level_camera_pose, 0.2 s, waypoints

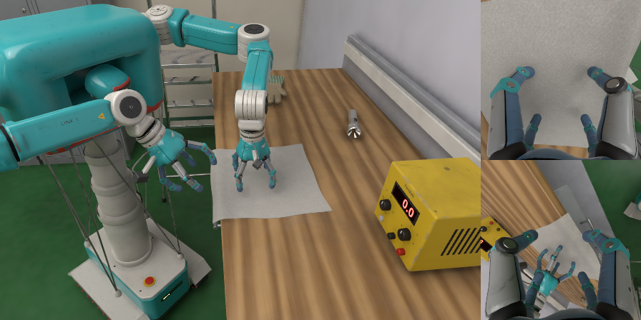R -102 472 579, 57 82 6, -25 10 96, 89, tips 0 -52 123, 50 0 123, 0 50 123, -50 0 123. L 38 561 681, 6 100 1, -63 4 -77, 102, tips 0 58 123, 58 0 124, 0 -57 123, -58 0 123. Camera 1413, 0 60 80, 100 0 0
R475618395557582506475510596089t500500500i500500500m500500500r500500500 L510640420506600501437504423102t500500500i500500500m500500500r500500500

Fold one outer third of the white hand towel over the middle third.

R474622393562578507469516594083t500504500i498500500m500498500r502500500 L506637423515599502437511423095t500497500i498500500m500501500r503500500
